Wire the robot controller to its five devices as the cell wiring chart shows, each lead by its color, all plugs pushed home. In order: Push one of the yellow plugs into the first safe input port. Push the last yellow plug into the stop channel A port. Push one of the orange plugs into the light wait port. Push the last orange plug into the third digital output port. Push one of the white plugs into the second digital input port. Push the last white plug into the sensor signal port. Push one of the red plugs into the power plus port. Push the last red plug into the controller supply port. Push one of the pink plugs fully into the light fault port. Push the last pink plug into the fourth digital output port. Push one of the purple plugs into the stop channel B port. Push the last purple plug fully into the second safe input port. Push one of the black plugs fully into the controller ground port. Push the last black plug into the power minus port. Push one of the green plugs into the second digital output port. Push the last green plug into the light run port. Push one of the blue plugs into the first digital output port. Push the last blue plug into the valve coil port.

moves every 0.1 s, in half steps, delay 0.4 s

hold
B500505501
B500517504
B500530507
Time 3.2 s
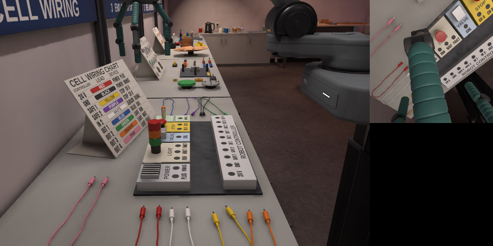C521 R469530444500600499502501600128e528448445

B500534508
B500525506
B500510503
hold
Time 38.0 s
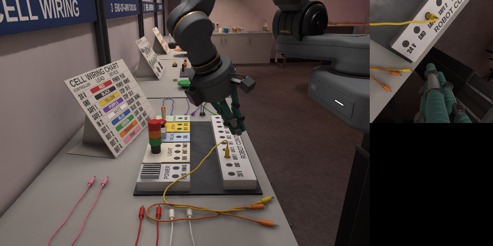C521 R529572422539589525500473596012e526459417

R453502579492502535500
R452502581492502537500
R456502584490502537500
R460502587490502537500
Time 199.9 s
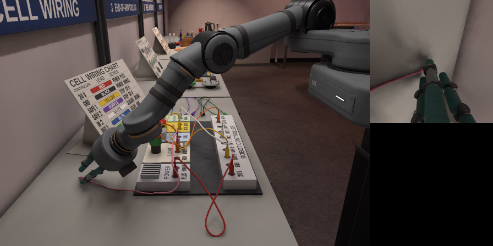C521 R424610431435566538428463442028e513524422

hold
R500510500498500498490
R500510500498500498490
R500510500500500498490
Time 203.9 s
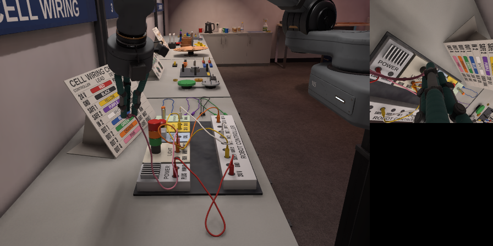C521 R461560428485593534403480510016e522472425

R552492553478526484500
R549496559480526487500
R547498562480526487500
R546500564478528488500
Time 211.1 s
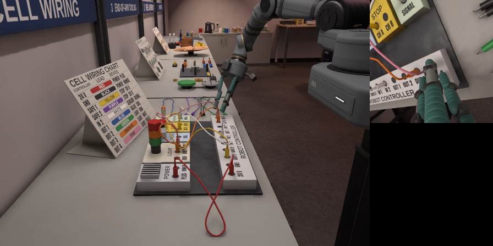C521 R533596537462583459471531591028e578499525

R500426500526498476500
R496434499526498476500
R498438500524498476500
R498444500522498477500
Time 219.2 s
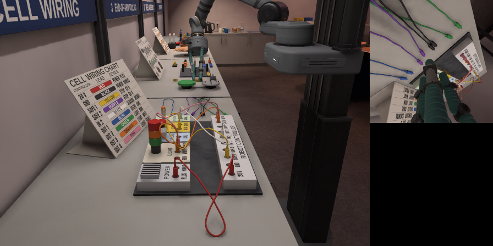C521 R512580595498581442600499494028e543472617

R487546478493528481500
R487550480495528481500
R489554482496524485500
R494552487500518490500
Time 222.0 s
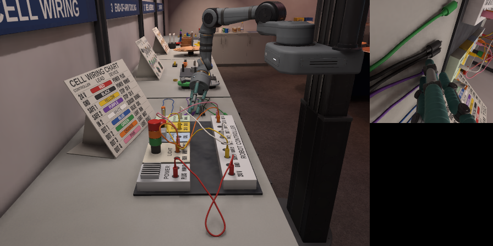C521 R505612572476557421575459448028e532512623

R507506497500498498492
R505506497500498498492
hold
hold
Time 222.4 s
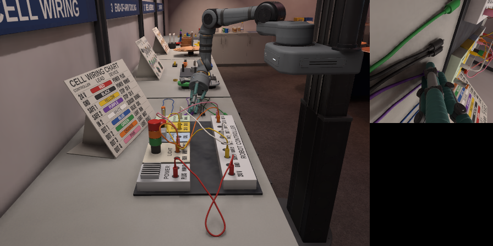C521 R504612573476557421575460448016e532513623

hold
R505496495502500498500
R505484495507500497500
R501464494512496498500
R499448492518492501500e491412470
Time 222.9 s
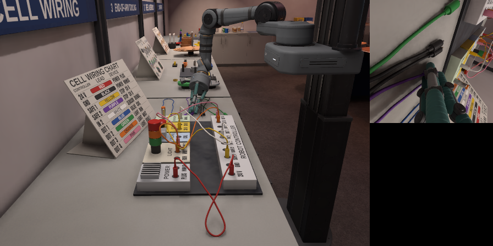C521 R504612573476557421575459448016e532513623

R498438489524486504500e493398456
R500434490527482506500e500394447
R500436488529480507500e504394440
R498440486529480509500
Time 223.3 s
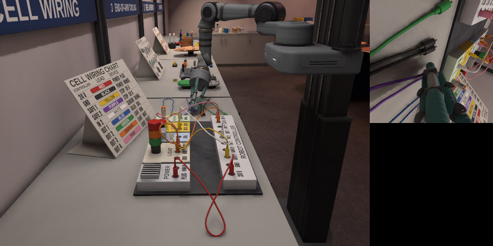C521 R505607572478563425575463446016e531505621

R497444483529480511500
R495444483528482513500
R491446480528482515500
R487448478528480517500
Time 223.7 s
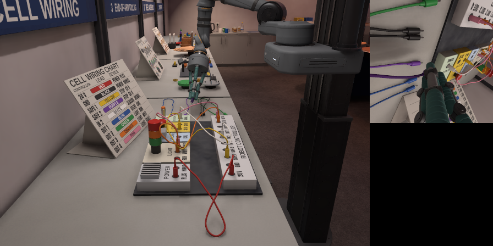C521 R505593569482577439583479449016e531482610

R482452473526480516500
R481454467526480516500
R482464459526480514500
R485472453526480514500
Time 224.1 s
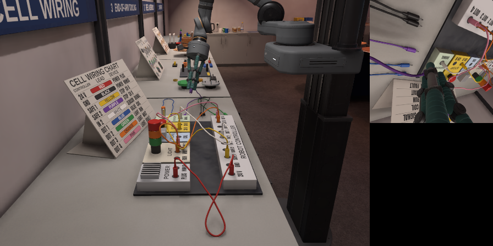C521 R503580565481587455591499459016e536463595

R488484449526478512500
R493492446527476510500
R491498444527476508500
R491502444527478508500
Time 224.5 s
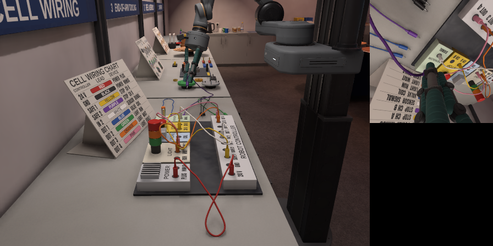C521 R500571557476592470595517475016e543451580

R489502445527478510500
R491502446526476512500
R490500448528478513500
R490500448528478513500
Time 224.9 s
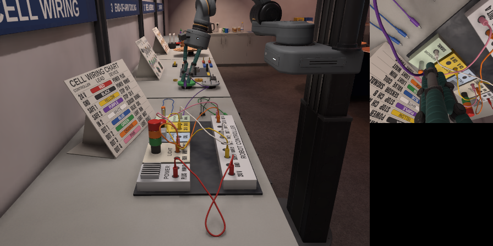C521 R498570545472595484596528497016e544447566

R490506448529478511500
R492510452529480511500
R493516456529480511500
R497526459531480509500
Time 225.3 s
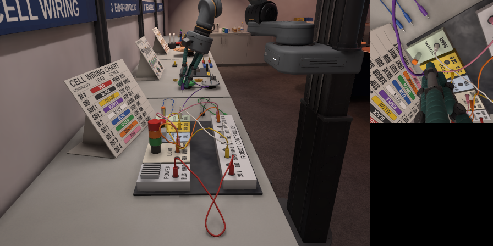C521 R496570533465594499592534520016e543447550

R496540463531484507500
R493550466531488507500
R493560470525494506500
R496564477518500503500
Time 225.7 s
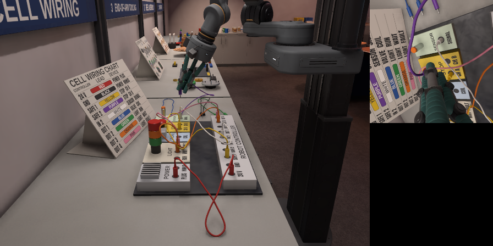C521 R494573523457589513584534542016e540451531

R498552488508502501500
R499534494502502500500
R500516498
R500504500
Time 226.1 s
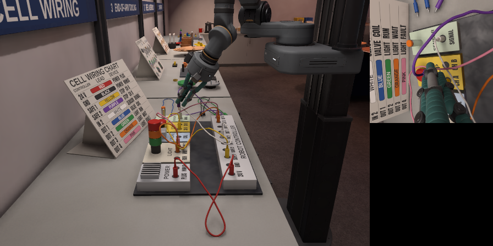C521 R493585516452583529580527554016e535464507

hold
hold
R505516497
R509530495498500500500
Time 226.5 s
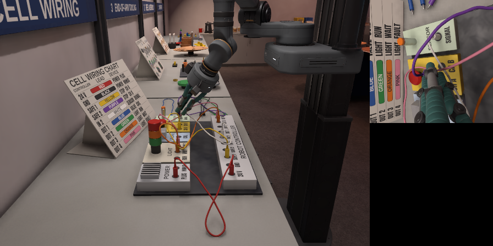C521 R493592515452582532580526554016e533473499

R507526495
R502516498
R500512500
R500510500
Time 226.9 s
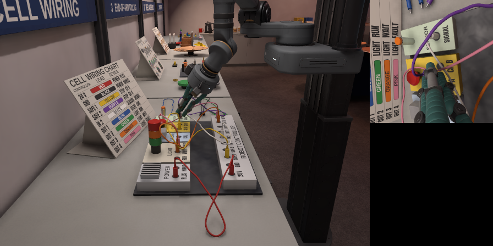C521 R493594515453582532580526554016e533474499

R500510500
R500510500
R500512500
hold
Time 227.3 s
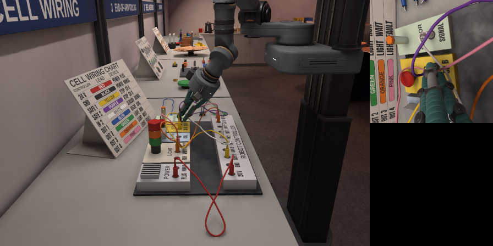C521 R494598514453582531580526553016e533478498

hold
hold
hold
R500502500
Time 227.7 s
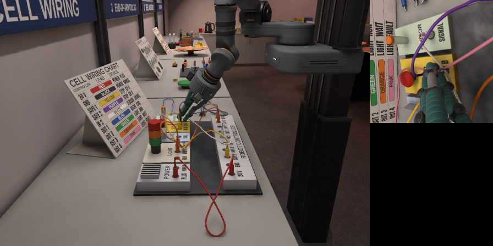C521 R494598514451582531580527554016e533479497

R500496502
R497492504499500496500
R499494504498500498500
R500502502498500498500
R500510500
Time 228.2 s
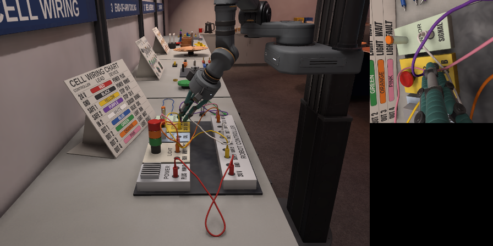C521 R494598514452582531580526554016e533479497

R500512500
R500510500
R500508500
hold
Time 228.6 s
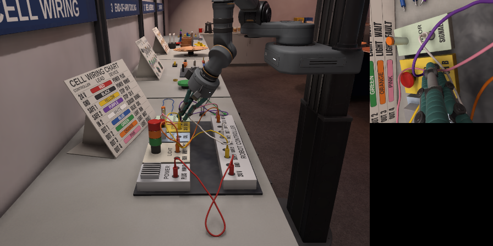C521 R494598515454584530581525553016e532477499

hold
R500510500
R500514500
R500514500
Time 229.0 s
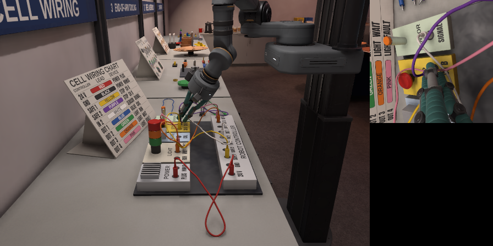C521 R494599515453583530581526553016e532479498

R500516500
R500520498
R500520500
R500516500
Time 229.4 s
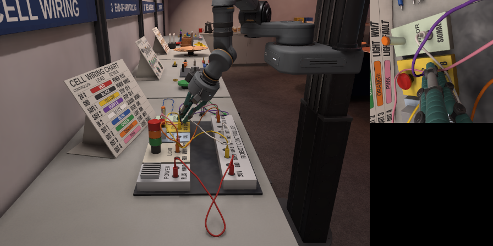C521 R494600515453583530581526553016e531480498

hold
hold
R500504500
R500498500498500498512
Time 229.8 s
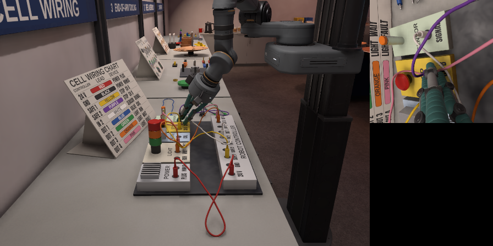C521 R494602515453583531580526554016e532482497

hold
R500498500
hold
R500498500
R507488497
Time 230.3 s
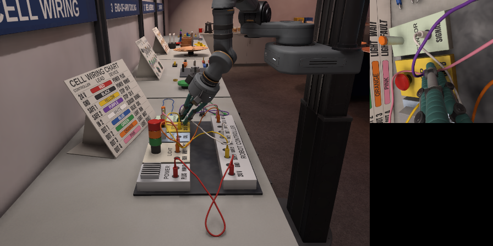C521 R494601515453583530580526554017e532481498

R513478492
R518468487
R521464485
R513478492
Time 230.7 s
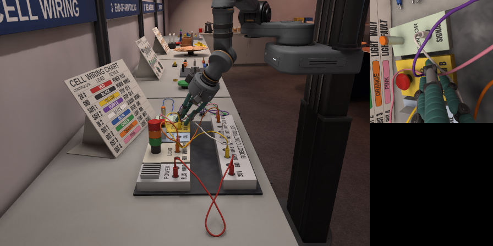C521 R494601515453583530581526553028e532481498

hold
hold
hold
R498504502
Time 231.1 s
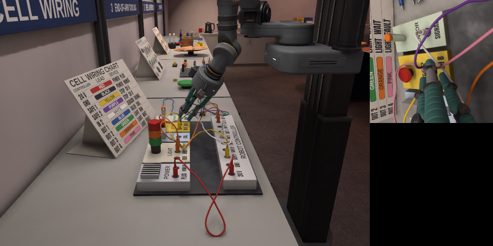C521 R498594512453583530580526554028e535474497

R493508503
R489516506498500500500
R486522510496500499500
R486524510496500501500
